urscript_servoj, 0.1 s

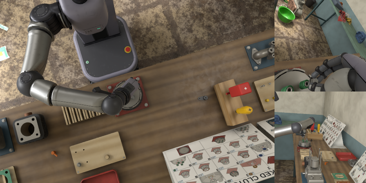R joints 111 24 84 88 -39 -75 -63, 417 72 135, 1 -1 -100, -53 85 -1, 7, tips 12 29 104, 20 48 104, 5 49 106, -8 35 50. Torso joints 620. Base. Camera 548 61 1122, -11 3 -99, 30 95 0
servoj([1.9351, 0.4235, 1.4670, 1.5273, -0.6876, -1.3161, -1.0929])
rq_move(234)
set_thumb([0.012, 0.029, 0.104])
set_index([0.020, 0.048, 0.104])
set_middle([0.005, 0.049, 0.106])
set_ring([-0.008, 0.035, 0.050])
set_torso([0.620])
set_base([0.000, 0.000, 0.0000])

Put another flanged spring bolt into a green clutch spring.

servoj([1.8611, 0.2253, 1.5330, 1.2561, -0.6598, -1.7089, -1.5630])
rq_move(255)
set_thumb([0.012, 0.033, 0.103])
set_index([0.020, 0.047, 0.104])
set_middle([0.005, 0.045, 0.104])
set_base([0.000, 0.000, 0.0002])
